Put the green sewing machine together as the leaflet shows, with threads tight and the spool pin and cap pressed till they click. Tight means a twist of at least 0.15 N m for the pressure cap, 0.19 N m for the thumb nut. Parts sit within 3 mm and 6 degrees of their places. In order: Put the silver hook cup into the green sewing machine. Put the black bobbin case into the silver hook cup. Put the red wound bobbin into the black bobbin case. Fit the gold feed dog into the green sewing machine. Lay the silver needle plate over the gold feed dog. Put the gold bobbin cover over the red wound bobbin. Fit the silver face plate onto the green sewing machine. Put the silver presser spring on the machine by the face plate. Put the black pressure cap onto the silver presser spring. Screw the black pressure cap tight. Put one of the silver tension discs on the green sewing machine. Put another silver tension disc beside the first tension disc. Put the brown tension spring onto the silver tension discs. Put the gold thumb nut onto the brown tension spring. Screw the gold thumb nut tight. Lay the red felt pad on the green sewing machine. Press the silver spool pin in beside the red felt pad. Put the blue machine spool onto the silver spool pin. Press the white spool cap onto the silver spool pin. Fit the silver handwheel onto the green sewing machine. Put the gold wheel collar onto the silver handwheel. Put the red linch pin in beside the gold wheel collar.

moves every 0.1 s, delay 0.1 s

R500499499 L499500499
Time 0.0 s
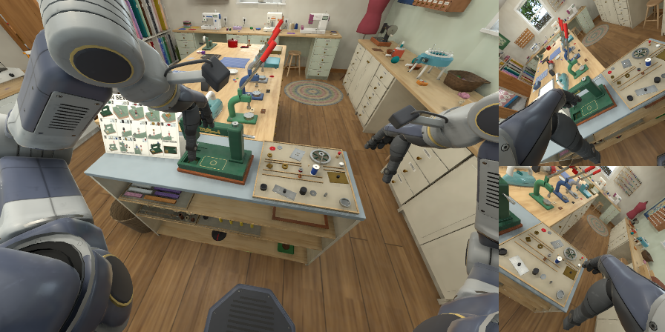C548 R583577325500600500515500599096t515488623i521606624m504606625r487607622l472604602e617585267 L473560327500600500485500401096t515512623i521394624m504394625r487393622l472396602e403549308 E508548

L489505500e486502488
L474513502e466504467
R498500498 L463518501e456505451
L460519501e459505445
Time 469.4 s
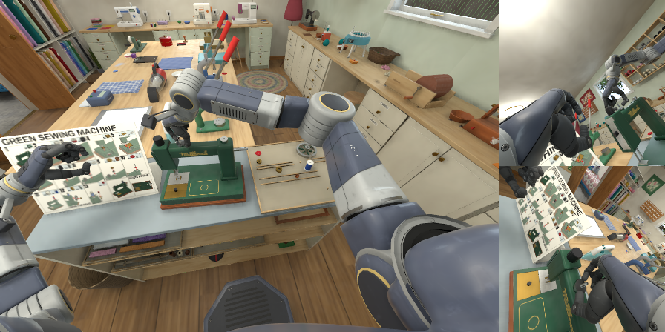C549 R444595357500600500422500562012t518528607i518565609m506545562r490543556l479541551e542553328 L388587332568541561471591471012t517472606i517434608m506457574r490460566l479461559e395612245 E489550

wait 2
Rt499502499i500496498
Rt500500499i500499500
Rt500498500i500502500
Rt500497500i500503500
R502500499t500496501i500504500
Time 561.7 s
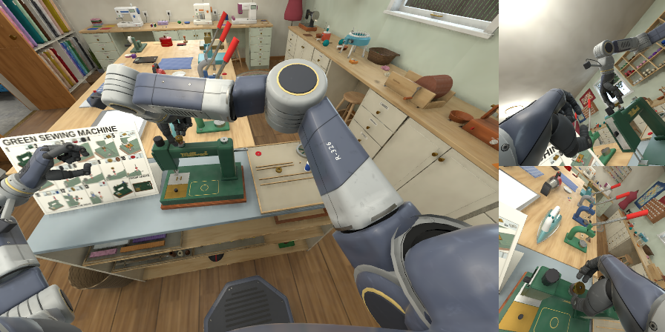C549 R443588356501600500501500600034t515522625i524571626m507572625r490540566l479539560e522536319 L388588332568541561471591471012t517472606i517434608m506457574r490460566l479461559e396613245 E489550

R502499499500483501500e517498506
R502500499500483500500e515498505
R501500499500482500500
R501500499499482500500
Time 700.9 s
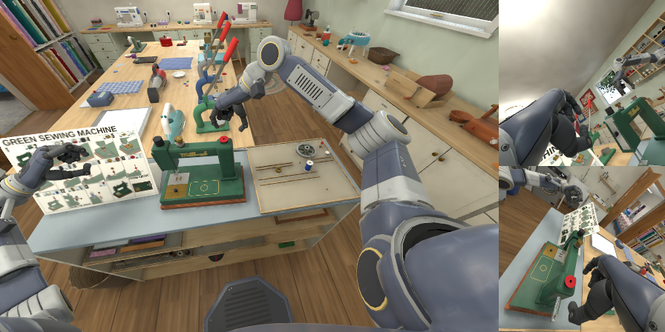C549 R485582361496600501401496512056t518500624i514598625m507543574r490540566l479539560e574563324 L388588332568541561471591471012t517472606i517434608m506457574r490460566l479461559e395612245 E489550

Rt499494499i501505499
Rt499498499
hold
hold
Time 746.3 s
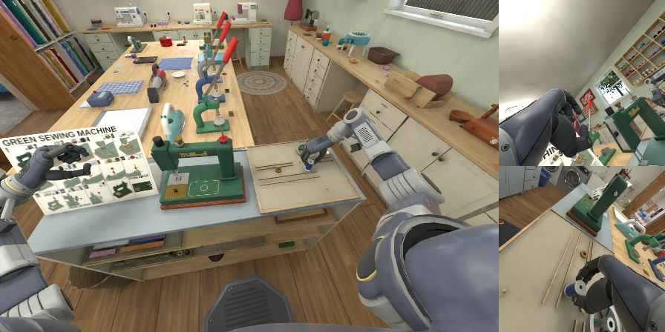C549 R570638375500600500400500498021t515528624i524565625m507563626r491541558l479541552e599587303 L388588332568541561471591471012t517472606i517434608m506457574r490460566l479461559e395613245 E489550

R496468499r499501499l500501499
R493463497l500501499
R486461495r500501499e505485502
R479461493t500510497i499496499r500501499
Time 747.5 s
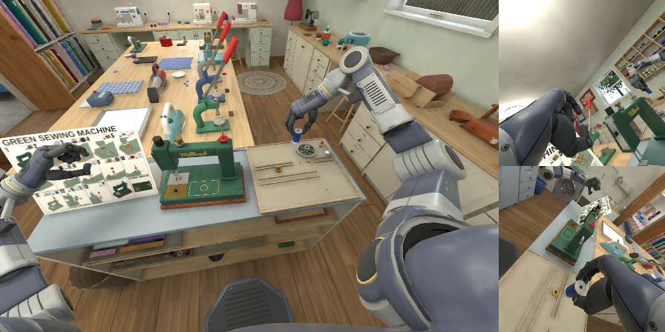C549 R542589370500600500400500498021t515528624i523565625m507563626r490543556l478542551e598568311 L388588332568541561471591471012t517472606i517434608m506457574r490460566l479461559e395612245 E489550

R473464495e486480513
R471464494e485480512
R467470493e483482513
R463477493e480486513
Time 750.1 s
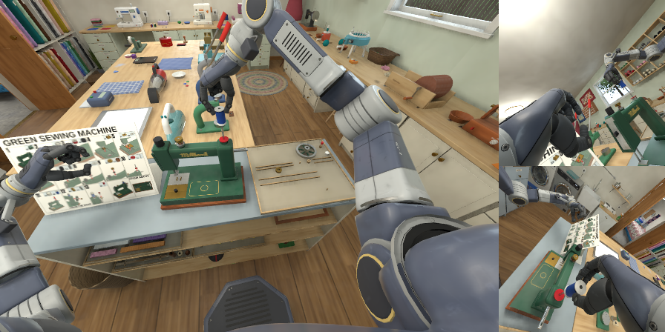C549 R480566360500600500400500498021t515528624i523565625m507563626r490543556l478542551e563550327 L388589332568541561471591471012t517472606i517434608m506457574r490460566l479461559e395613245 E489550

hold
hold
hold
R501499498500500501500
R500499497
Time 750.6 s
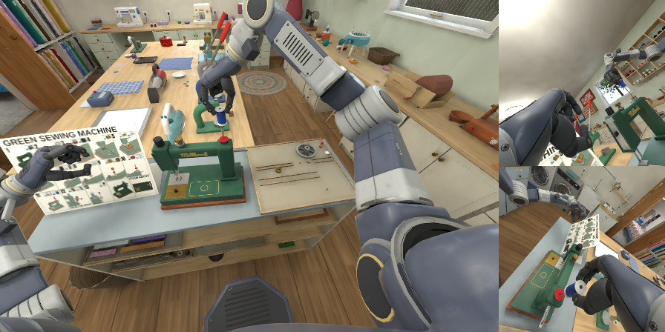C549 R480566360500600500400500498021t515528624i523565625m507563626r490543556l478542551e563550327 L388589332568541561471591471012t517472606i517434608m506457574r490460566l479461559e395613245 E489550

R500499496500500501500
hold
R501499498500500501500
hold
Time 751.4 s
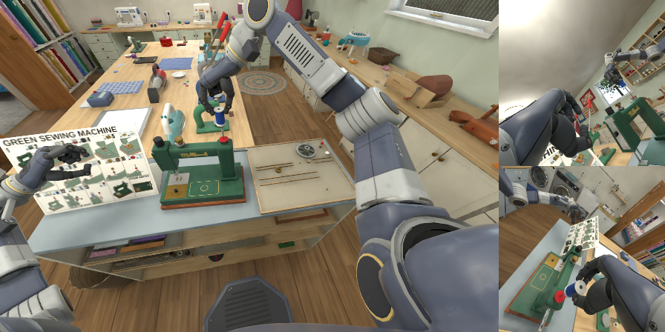C549 R479565360498600500400498498021t516528624i523565625m506563626r490543556l478542551e564551327 L388589332568541561471591471012t517472606i517434608m506457574r490460566l479461559e395613245 E489550

hold
R502500499501500500500
hold
R502500499501500500500
R502500499
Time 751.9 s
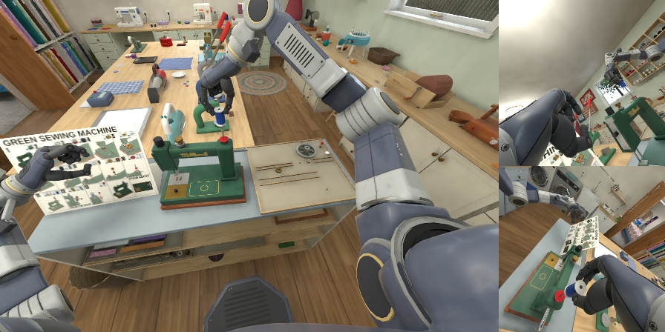C549 R479566360498600501400498498021t516528624i523565625m506563626r490543556l478542551e564551327 L388589332568541561471591471012t517472606i517434608m506457574r490460566l479461559e395613245 E489550

hold
R502500499
hold
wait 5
R501499500
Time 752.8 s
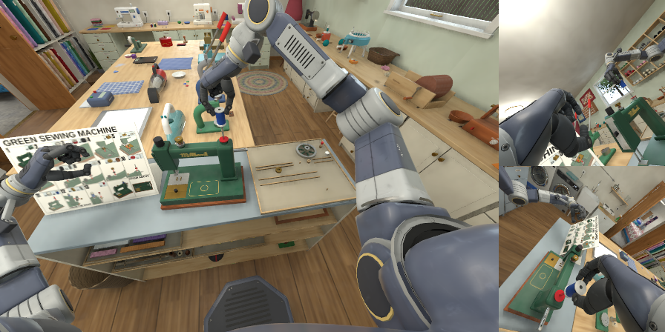C549 R480566360499600501400499498021t516528624i523565625m506563626r490543556l478542551e564551327 L388589332568541561471591471012t517472606i517434608m506457574r490460566l479461559e395613245 E489550

R501500500t499509498
R501501498
R502503498
R502504499
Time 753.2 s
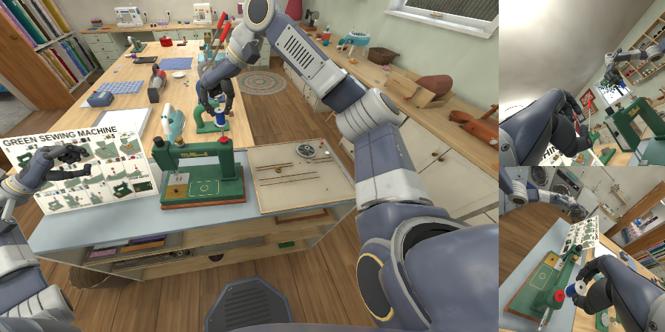C549 R479566360499600501400499498021t515528624i523565625m506563626r490543556l478542551e564551327 L388589332568541561471591471012t517472606i517434608m506457574r490460566l479461559e395613245 E489550

R502502499
hold
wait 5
R502503499
R502506499
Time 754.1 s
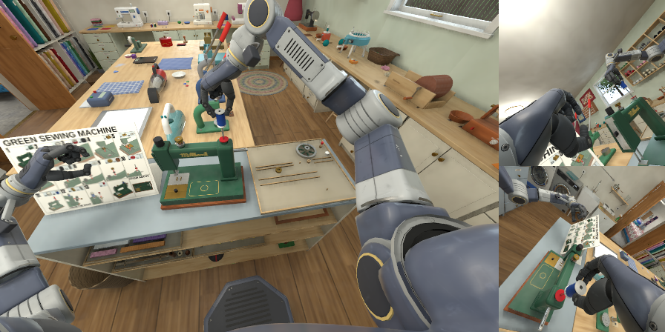C549 R480567360499600501400499498021t515528624i523565625m506563626r490543556l478542551e564552327 L388589332568541561471591471012t517472606i517434608m506457574r490460566l479461559e395613245 E489550

R502508499
R501509499e503504499
R501510498
R501509498
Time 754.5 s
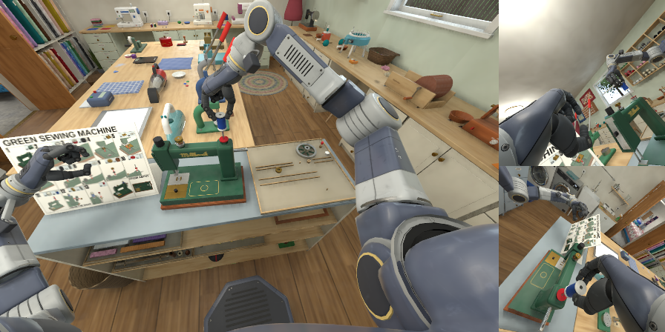C549 R480571360499600501400499498021t515528624i523565625m506563626r490543556l478542551e566554327 L388588332568541561471591471012t517472606i517434608m506457574r490460566l479461559e395612245 E489550

R501508499
R502507500
hold
hold
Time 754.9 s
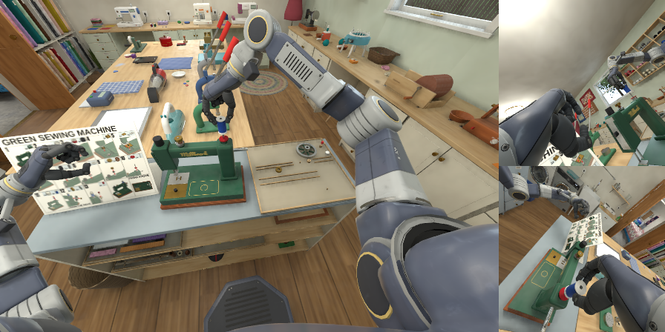C549 R480574360499600501400499498021t515528624i523565625m506563626r490543556l478542551e566556327 L388588332568541561471591471012t517472606i517434608m506457574r490460566l479461559e395612245 E489550

hold
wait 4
R501503499
R501507498
R501509498
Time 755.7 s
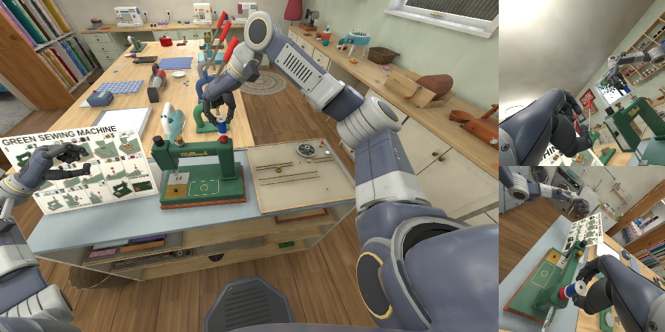C549 R480575360499600501400499498021t515528624i523565625m506563626r490543556l478542551e566556327 L388588332568541561471591471012t517472606i517434608m506457574r490460566l479461559e395612245 E489550

R500509499
R500507499
R501506499t501509498i500495499
R502505499
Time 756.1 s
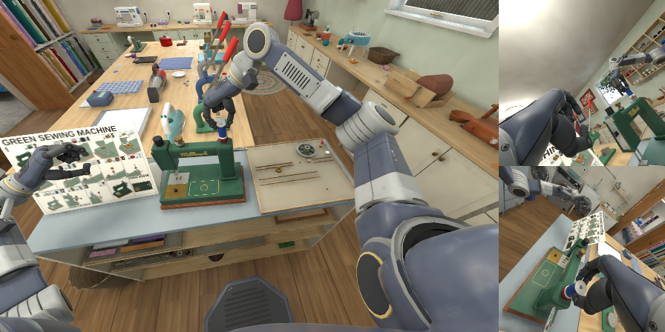C549 R479579360499600501400499498021t515527624i523564625m506563626r490543556l478542551e567559327 L388588332568541561471591471012t517472606i517434608m506457574r490460566l479461559e395612245 E489550

R502503498
hold
R501500499
Rt501508498i499497499m500496498
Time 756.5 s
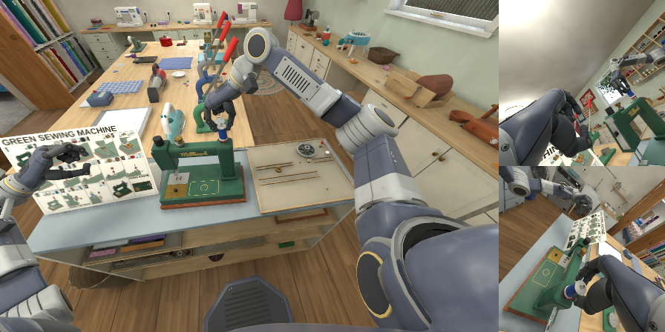C549 R479580360499600501400499498021t515527624i524564625m506563625r490543556l478542551e567560327 L388588332568541561471591471012t517472606i517434608m506457574r490460566l479461559e395612245 E489550

Rt501507499m500497499
Rr500500501l500500501
hold
Ri500497499r500499501
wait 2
Rt500503499i500499499m500498499
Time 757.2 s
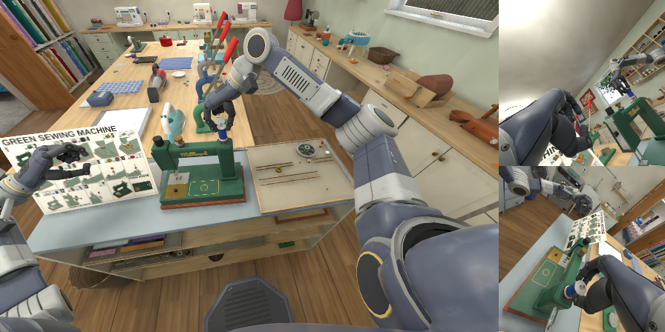C549 R479580360499600501400499498021t515527625i524564625m506563626r490542557l478542552e567560327 L388588332568541561471591471012t517472606i517434608m506457574r490460566l479461559e395612245 E489550

Rt500499500i499500500m500499500r500501500
Rt500498500i500501500m500502500
Rt500498500i500503500m500503500
Rt500497500i500504500m500504500
Rt500493500i500508501m500510500r500499502l500500501
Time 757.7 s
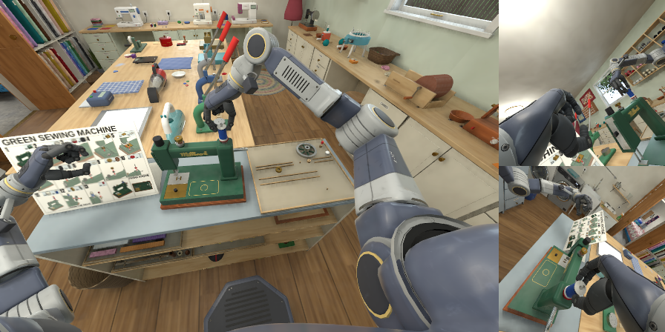C549 R479580360499600501400499498025t515525625i524566625m506565626r490543557l478542552e567560327 L388588332568541561471591471012t517472606i517434608m506457574r490460566l479461559e395612245 E489550

Ri500507501m500510500r500498503l500498503
Rr500499503l501498505
Ri500503500r500497504l501498505
Rr500498504l500500503
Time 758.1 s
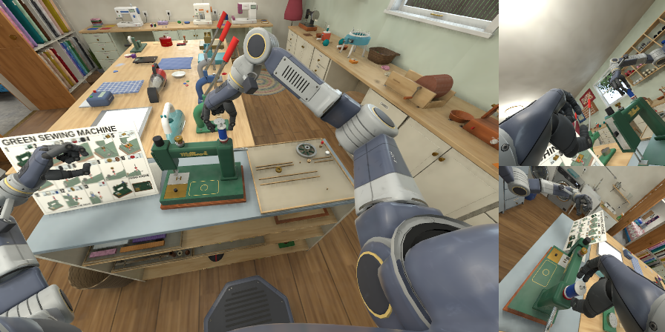C549 R479580360499600501400499498041t515518625i524574626m506575626r490541560l478540556e567560327 L388588332568541561471591471012t517472606i517434608m506457574r490460566l479461559e395612245 E489550

Rl500500502
Rr500500502l500500502
Rr500500502
hold
Rr500501501
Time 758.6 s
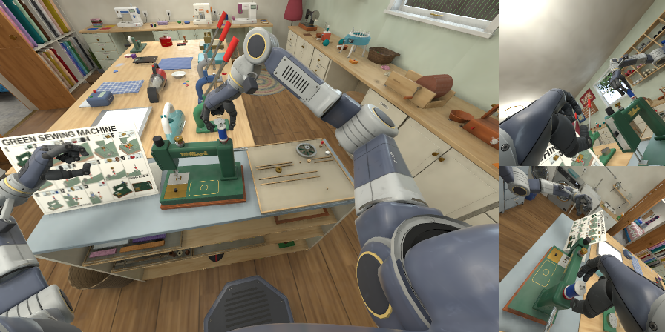C549 R479580360499600501400499498043t515518625i524575626m506576626r490539565l478540559e567560327 L388588332568541561471591471012t517472606i517434608m506457574r490460566l479461559e395612245 E489550

Rr500501501
hold
R502498499
R501495499
R501491499
R501487499e498490500
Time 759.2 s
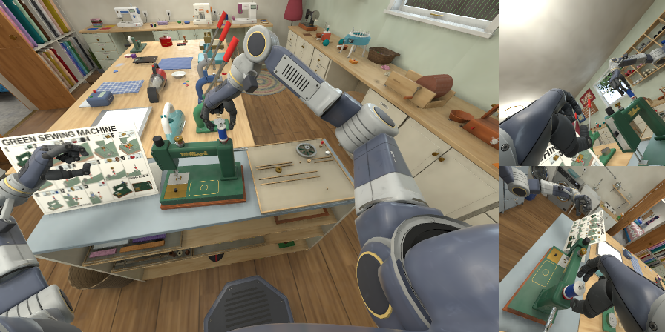C549 R479579360498600501400499498043t515518625i524575626m506576626r490540566l478540559e567559327 L388588332568541561471591471012t517472606i517434608m506457574r490460566l479461559e395612245 E489550

R501483498
R501481498
R501483499
R501487499
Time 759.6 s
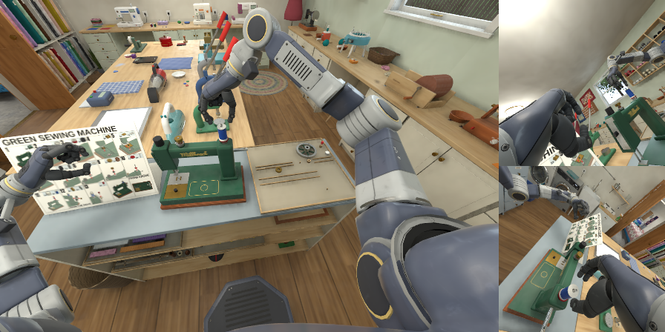C549 R479571360498600501400498498043t515518625i524575626m506576626r490540566l478540559e565554327 L388588332568541561471591471012t517472606i517434608m506457574r490460566l479461559e395612245 E489550

R500492499
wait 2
R502500499
hold
L501499499
L499499499 B500498500
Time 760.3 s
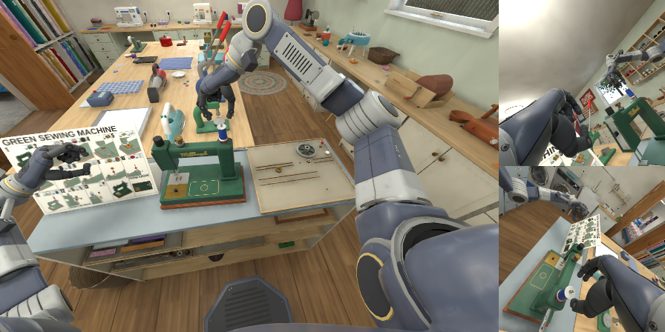C549 R479569360499600501400499498043t515518625i524575626m506576626r490540566l478540559e565553327 L388588332568541561471591471012t517472606i517434608m506457574r490460566l479461559e395612245 E489550

L497499498 B500496500
L496499498 B500494500
L495498497 B500493500
L493499497 B500491500
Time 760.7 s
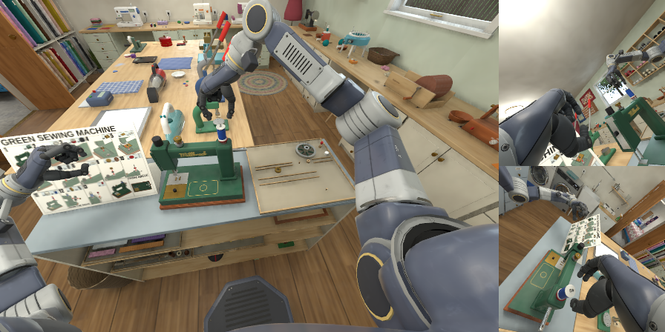C549 R479570360499600501400499498043t515518625i524575626m506576626r490540566l478540559e565553327 L386588332568541561471591471012t517472606i517434608m506457574r490460566l479461559e395612245 E489550

L490499497 B500489500
L489499497 B500488500
L488499496 B500487500
L487499496 B500486500
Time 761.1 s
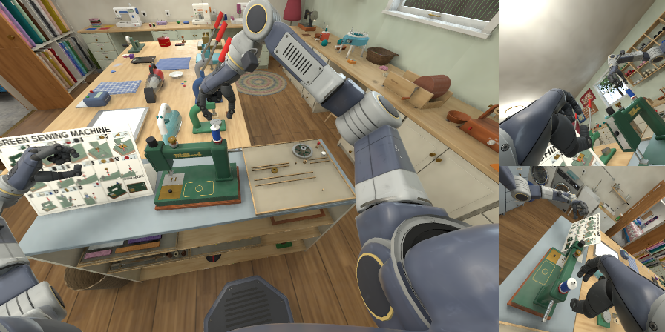C549 R479570360499600501400499498043t515518625i524575626m506576626r490540566l478540559e566553327 L381588331568541561471591471012t517472606i517434608m506457574r490460566l479461559e392608247 E489550

L486499496 B500485501
L486499496 B500484501
L485499496 B500484500
L486499496 B500484500
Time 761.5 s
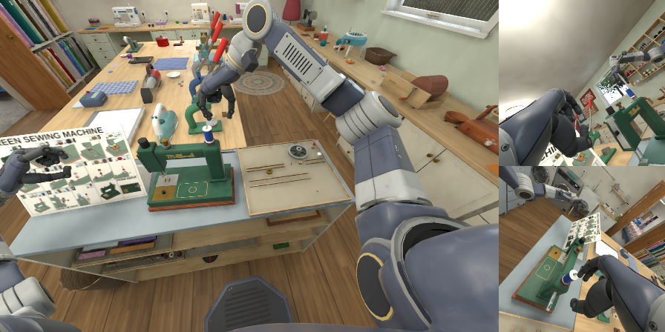C549 R479570360499600501400499498043t515518625i524575626m506576626r490540566l478540559e565553327 L375588329568541561471591471012t517472606i517434608m506457574r490460566l479461559e389605248 E489550

L486499496 B500484500
L486499496 B500485500
L487498496 B500486500
L487499496 B500486500
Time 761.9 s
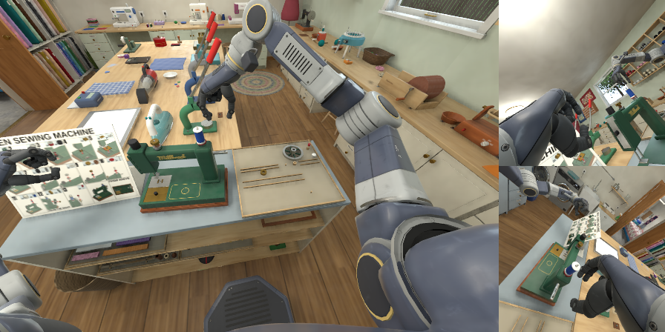C549 R479570360498600501400498498043t515518625i524575626m506576626r490540566l478540559e565553327 L367588328568541561471591471012t517472606i517434608m506457574r490460566l479461559e385597251 E489550

L488499496 B500487500
L490499497 B500489500
L492499497 B500490500
L493499497 B500491500
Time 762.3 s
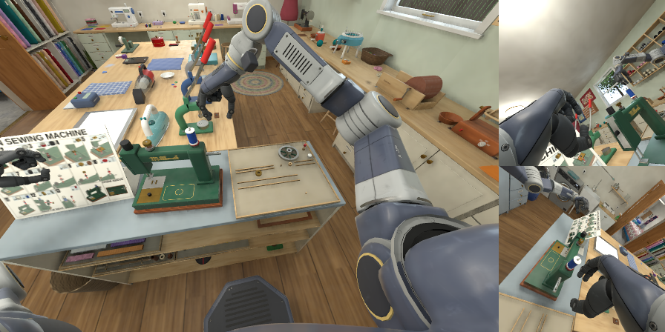C549 R479570360498600501400498498043t515518625i524575626m506576626r490540566l478540559e565553327 L361588327568541561471591471012t517472606i517434608m506457574r490460566l479461559e382589254 E489550

L495498498 B500493500
L498498498 B500495500
L499499498
hold
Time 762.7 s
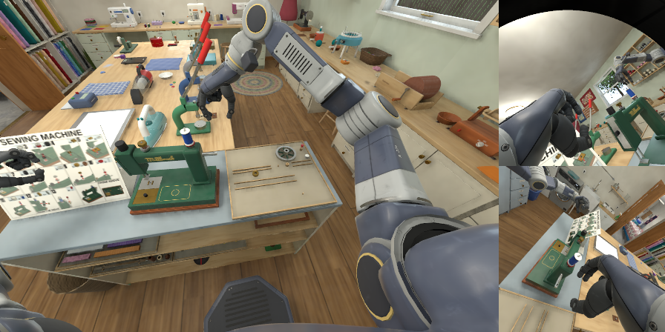C549 R479570360498600501400498498043t515518625i524575626m506576626r490540566l478540559e564553327 L359588326568541561471591471012t517472606i517434608m506457574r490460566l479461559e380585256 E489550

hold
hold
hold
hold
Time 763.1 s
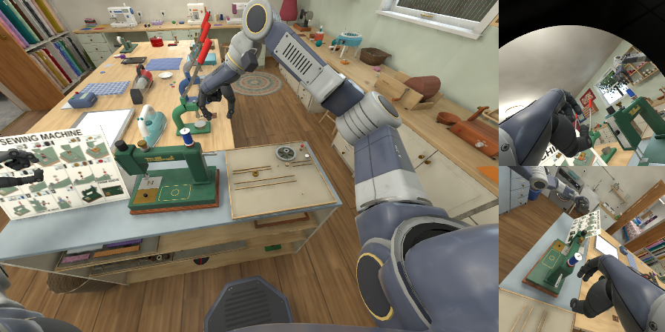C549 R479570360499600501400499498043t515518625i524575626m506576626r490540566l478540559e565553327 L358588326568541561471591471012t517472606i517434608m506457574r490460566l479461559e380584256 E489550

R506502501500501500500t500506500i500494500m501494500
R511505502500502500500
R518507504500504500500t500506500i500494500m500494500
R523509506500506500500t500504499m500497499
